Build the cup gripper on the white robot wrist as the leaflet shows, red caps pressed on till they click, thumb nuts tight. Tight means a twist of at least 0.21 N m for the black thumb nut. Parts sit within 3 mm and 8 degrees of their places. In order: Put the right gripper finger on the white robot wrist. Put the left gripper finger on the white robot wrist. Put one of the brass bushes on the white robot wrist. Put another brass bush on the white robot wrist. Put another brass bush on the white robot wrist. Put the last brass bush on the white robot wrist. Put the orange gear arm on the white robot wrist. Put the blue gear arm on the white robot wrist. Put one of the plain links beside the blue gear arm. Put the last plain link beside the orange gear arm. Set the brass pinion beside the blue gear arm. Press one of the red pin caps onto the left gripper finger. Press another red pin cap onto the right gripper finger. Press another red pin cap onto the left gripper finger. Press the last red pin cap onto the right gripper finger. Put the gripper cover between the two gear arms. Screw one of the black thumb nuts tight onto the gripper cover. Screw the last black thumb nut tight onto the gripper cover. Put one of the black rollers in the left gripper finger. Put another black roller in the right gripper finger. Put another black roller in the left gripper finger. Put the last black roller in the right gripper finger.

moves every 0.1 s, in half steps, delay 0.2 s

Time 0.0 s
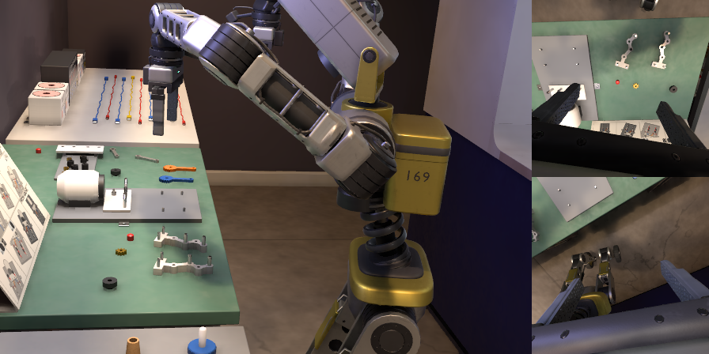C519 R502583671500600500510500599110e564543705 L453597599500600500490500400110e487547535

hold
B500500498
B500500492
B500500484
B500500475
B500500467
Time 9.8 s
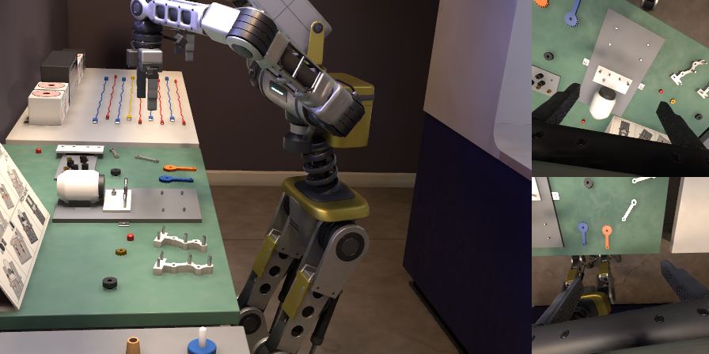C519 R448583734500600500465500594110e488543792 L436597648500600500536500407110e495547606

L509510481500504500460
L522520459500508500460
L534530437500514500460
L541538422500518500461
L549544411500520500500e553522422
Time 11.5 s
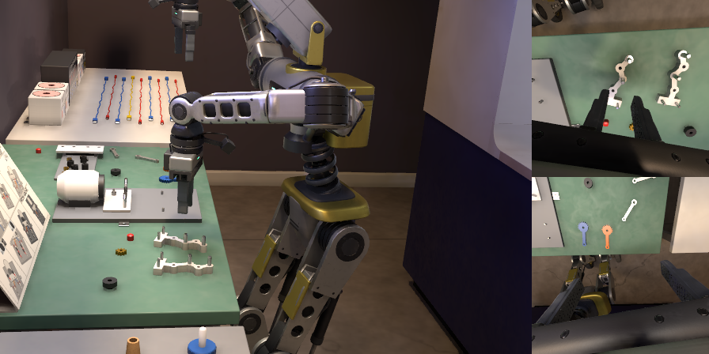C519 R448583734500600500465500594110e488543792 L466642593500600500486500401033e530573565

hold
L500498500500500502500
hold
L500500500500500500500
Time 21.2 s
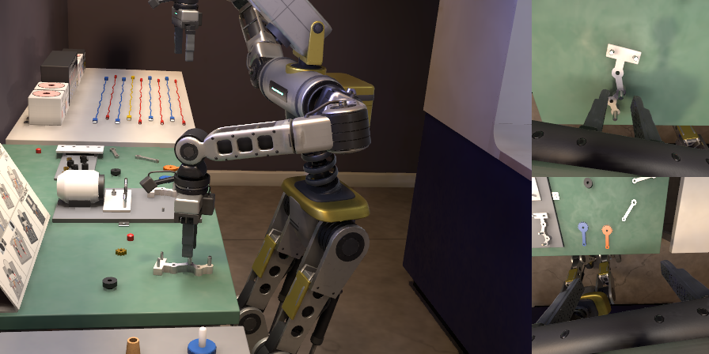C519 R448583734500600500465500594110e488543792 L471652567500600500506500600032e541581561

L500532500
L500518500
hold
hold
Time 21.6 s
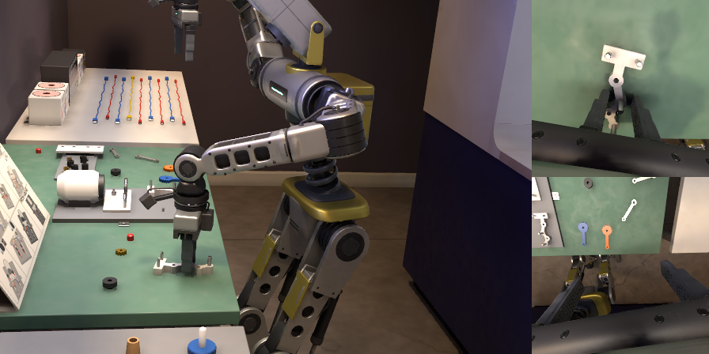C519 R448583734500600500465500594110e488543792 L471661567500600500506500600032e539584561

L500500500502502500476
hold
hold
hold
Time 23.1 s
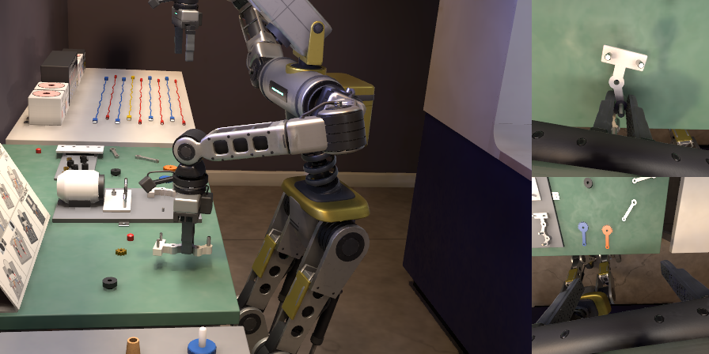C519 R448583734500600500465500594110e488543792 L469652575500600500504500600017e538581562

L474498621500490500500e424478527
L474500621500490500500
L474498621502488500500
L474500619502488500500
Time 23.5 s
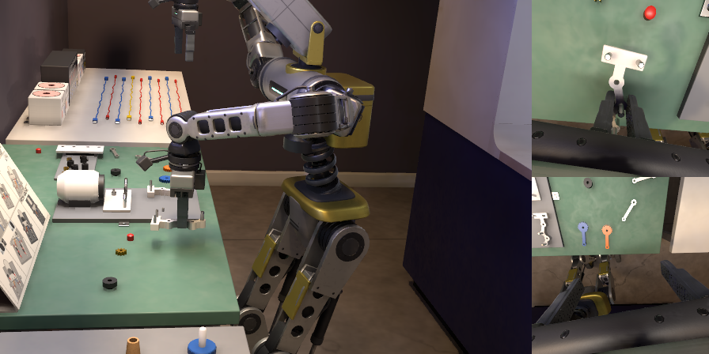C519 R448583734500600500465500594110e488543792 L463650600500600500496500600017e523576566

L475504613502490500500
L479508604500492500500
L484518578500494500500e442500549
L489524551502496502500e463504534
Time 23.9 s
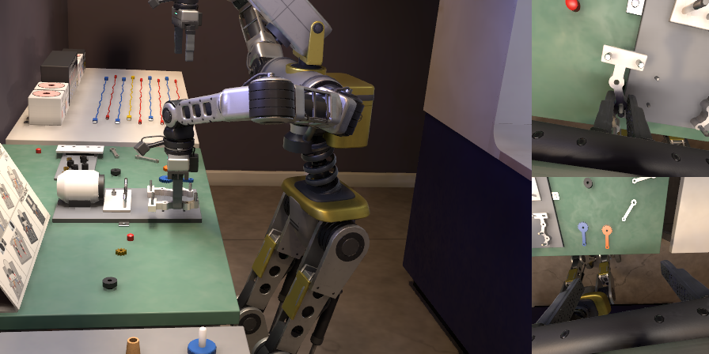C519 R448583734500600500465500594110e488543792 L457650627501600500488500599017e504573577

L496518524
hold
hold
hold
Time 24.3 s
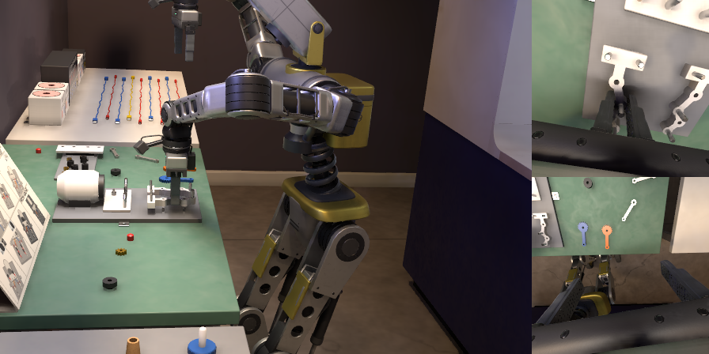C519 R448583734500600500465500594110e488543792 L455655639500600500484500599017e495574585

L500504500500498500500
L500508500
L500510500
L500512500
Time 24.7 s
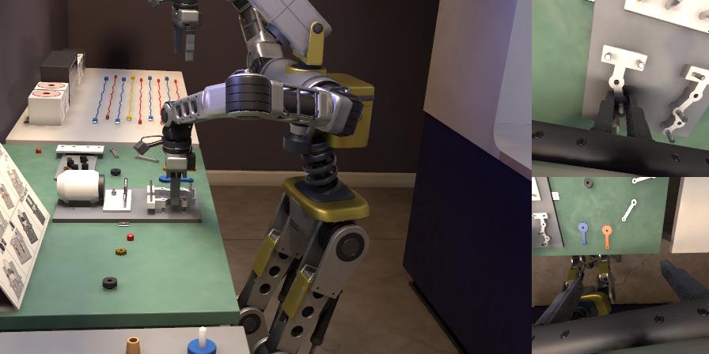C519 R448583734500600500465500594110e488543792 L455655639500600500484500599017e495574585

L500512500
L500512498
hold
hold
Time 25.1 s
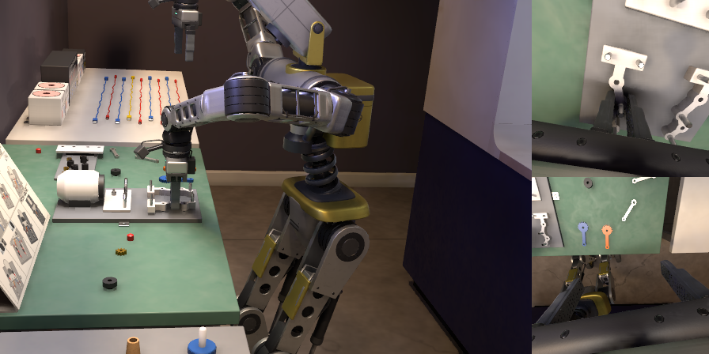C519 R448583734500600500465500594110e488543792 L455657639500600500484500599017e494576585

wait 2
R497500504500502500500
R496502511498506502500
R492504521496510501500e509512516
R491506529496514501500e513516519
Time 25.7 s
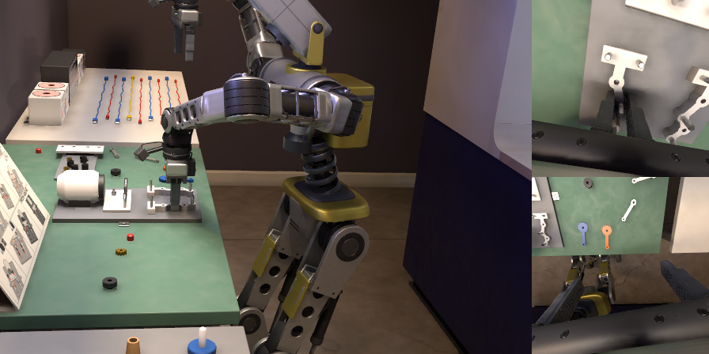C519 R448583734500600500465500594110e488543792 L455658639500600501484499599017e494576585

R488510534496518501500e514524523
R487514540494520501500e515530527
R486518544492522501500e515536531
R486524546492524501500e512544533
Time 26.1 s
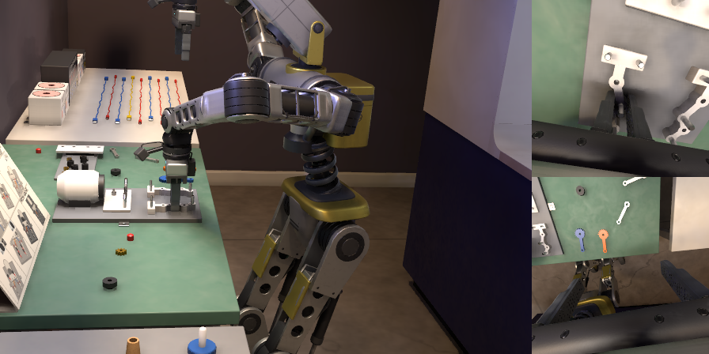C519 R445585740499600496475503597110e490547797 L455658639500600501484499599017e494576585

R484532546492524501500e511550530
R484538542492522499500
R485544536491522496500
R485550528491520494500e494562523
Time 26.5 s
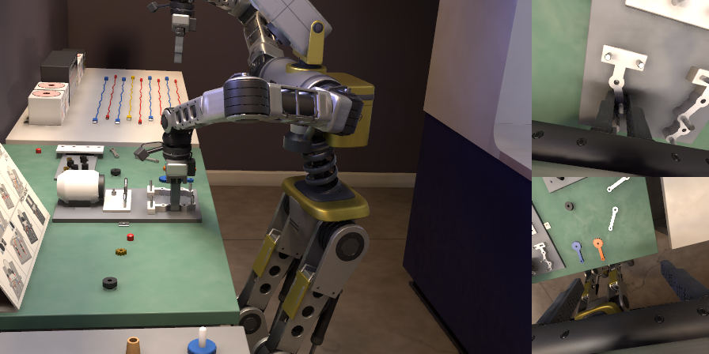C519 R442590751497599490493510599110e493557804 L455658639500600501484499599017e494576585

R484554520493516493500e487562518
R482558509495514493500e479562513
R482558499497512493500e472560507
R482556489497508493500e467558502
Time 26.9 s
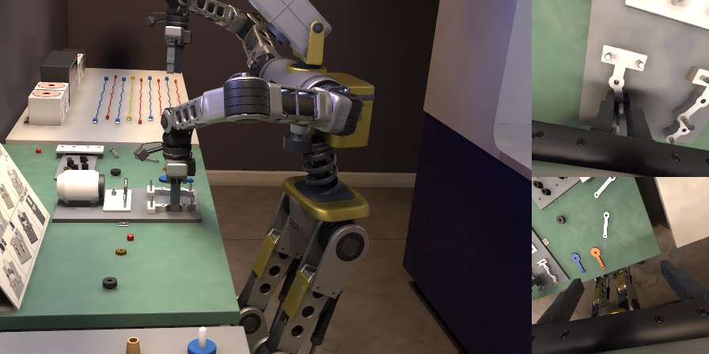C519 R438601757500598482509517598110e492571809 L455658639500600501484499599017e494576585

R481552480499504494500e458550494
R480548474503502496500e455542492
R481544470507500497500e454538486
R482536466508498499500e453530481
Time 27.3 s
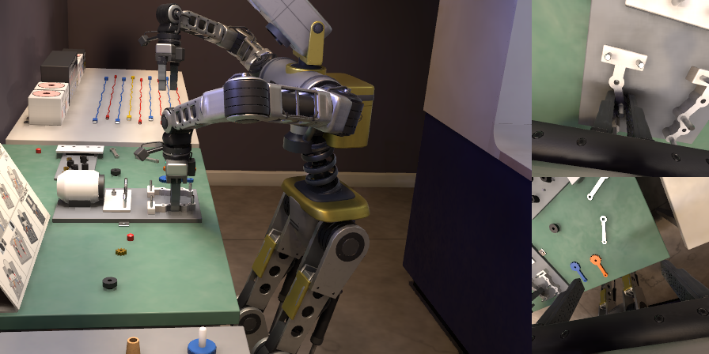C519 R434614755504598480516519597110e485584809 L455658639500600501484499599017e494576585

R482530466508496499500e455520480 Le502498500
R482526466510496502500e455514478
R483520469511496504500e461506479 Le500498502
R487516473512496502500e467502482
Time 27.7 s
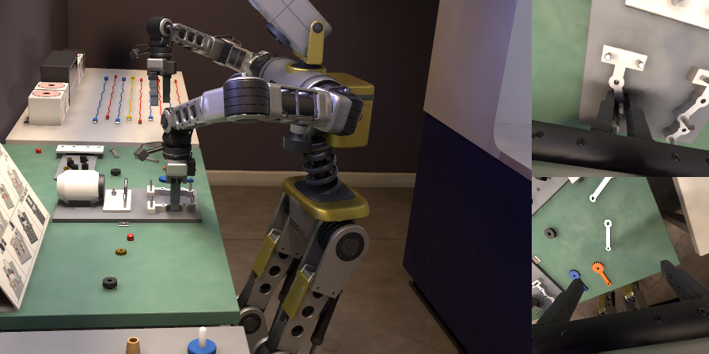C519 R430622748505599486515513598110e474591805 L455658639500600501484499599017e494576585

R488510477509496504500e471496482 Le500498502
R489510482509498504500e475496483
R490504486509498506500e480496486 Le500500502
R494504489508498503500e486494487
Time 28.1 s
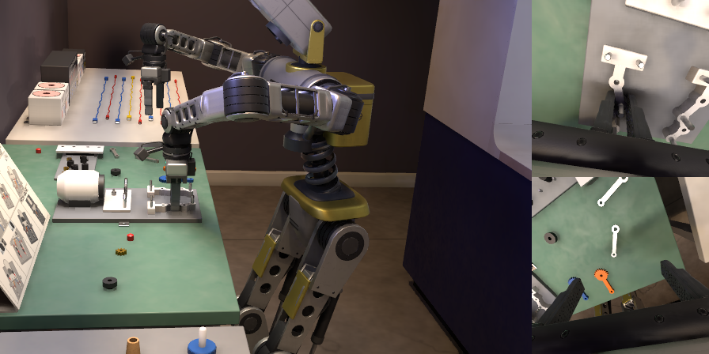C519 R427626742503600494512505599110e466591801 L455658639500600501484499599017e494575585

R495502493504498503500
R497500495
hold
hold
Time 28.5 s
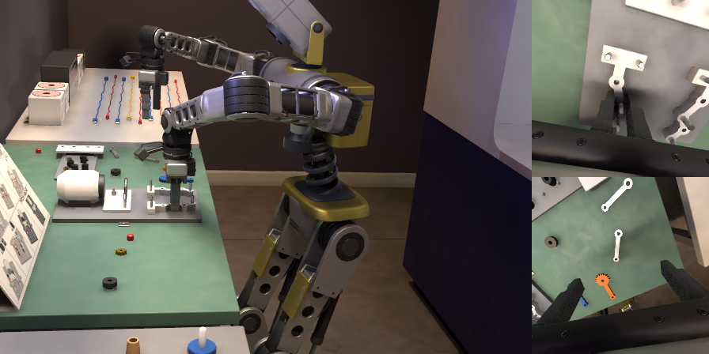C519 R425627739500600500510500599110e463590798 L455658639500600501484499599017e494575585

R500500500500500500460 L500502500498500500515
R500500500500500500460 L500502500498500500509
R500502500500500500460 L500500500
R500500500500500500460
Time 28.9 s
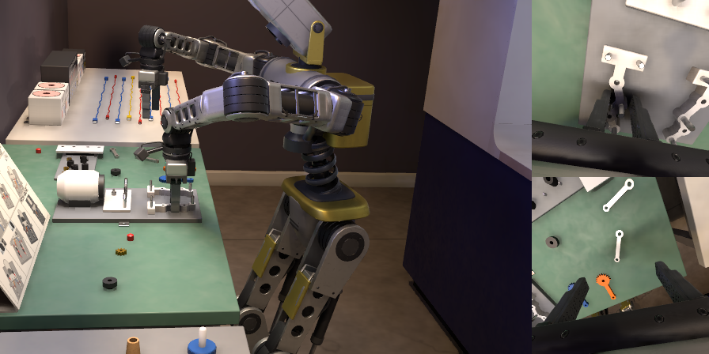C519 R425627739500600500510500599081e462590798 L455659639500600500484500599030e494575585

R500500500500500500460
R500500500500500500489
hold
R488502488 L500490500
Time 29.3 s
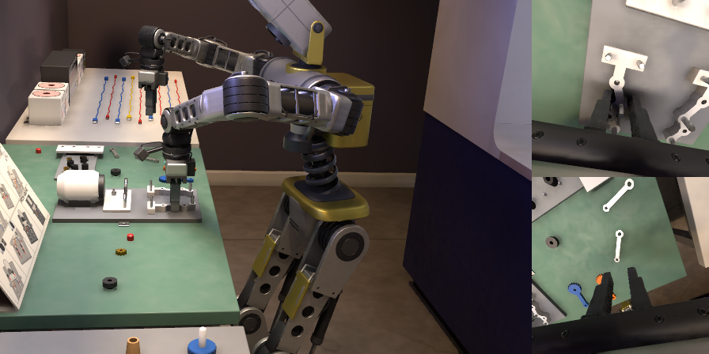C519 R425627739500600500510500599020e462590798 L455658639500600500484500599026e494575585

R470508472502500500500 L500474500
R450514452 L500462500
R433518435 L500456500
R422520423e433504423 L501450496500498500500
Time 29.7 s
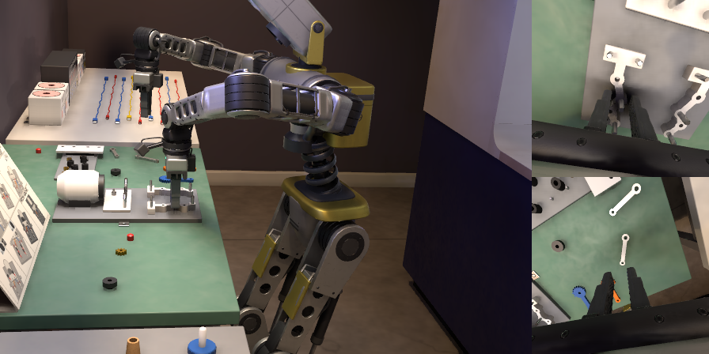C519 R420628735500600501510499599020e459591795 L455655639500600500484500599026e494574585

R415522418e434500413 L502440490500494500500
R412522415 L509436471500488500500
R410522413 L518434446500486500500
R410524413 L526446421500486498500
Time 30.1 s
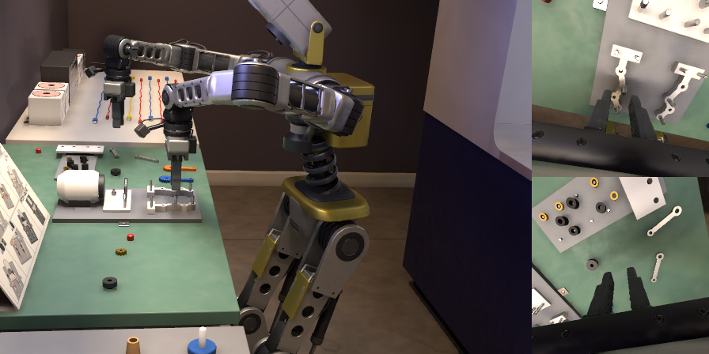C519 R403633718501600501510499599020e444592778 L456642638500600500480500598026e498569584

R412528413 L531466406500486498500
R421542423 L533484398500484500500
R433558435 L533494394500484500500
R453564457 L533500396500486498500e582520462
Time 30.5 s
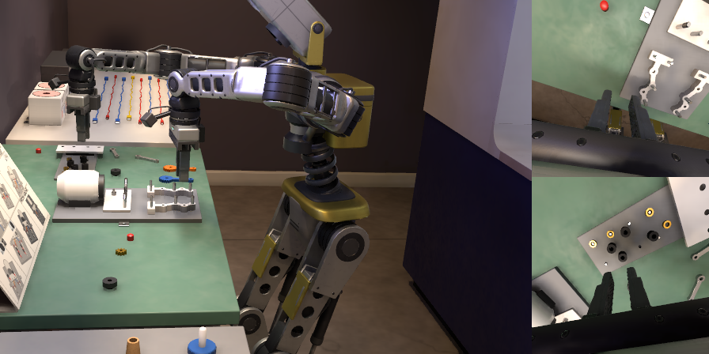C519 R384639698501600501510499599020e435592752 L461632619500600500469500595026e513566574

R475560479 L533500396498484500500e578518471
R489542494 L532500402498484500500
R496516499 L528500412498488500500
L523500427498492498500
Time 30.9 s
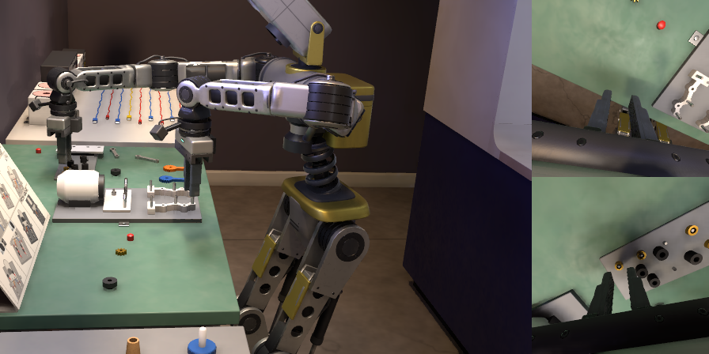C519 R376652691501600501510499599020e434596733 L469632596500600500458500591026e532571565

L518500446500494498500
L510500469500496500500
hold
hold
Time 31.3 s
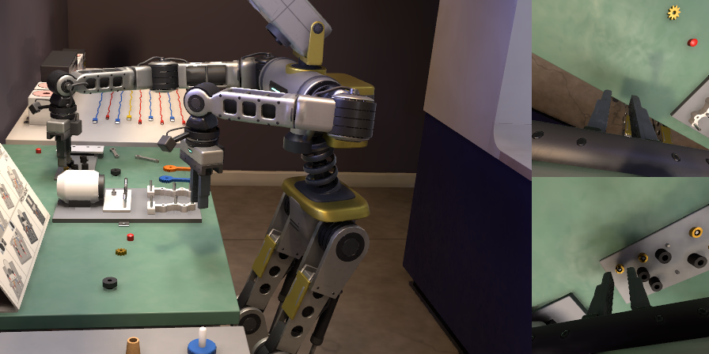C519 R375653690500600501510499599020e434597732 L474632582500600501452499588026e543576562

hold
hold
R500518500
R500534498498500500500
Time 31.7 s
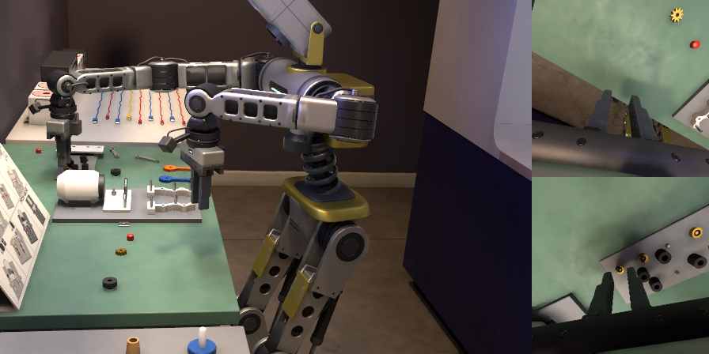C519 R375653690500600501510499599020e434597732 L474632581500600500452500588026e544576562

R500534498
R498522500
R500512500
hold
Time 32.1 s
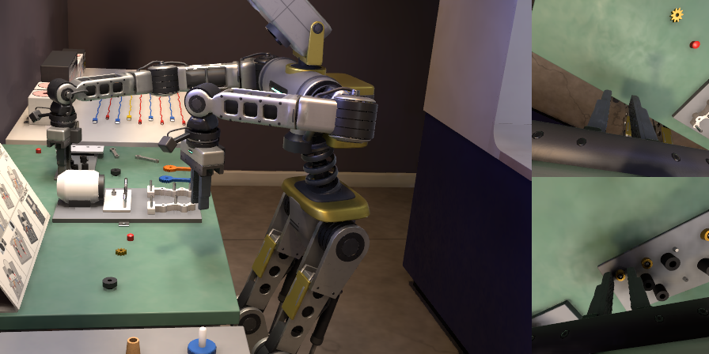C519 R375659690500600500510500600020e434600732 L474632581500600500452500588026e544576562

hold
hold
R500500500500500500480
hold
hold
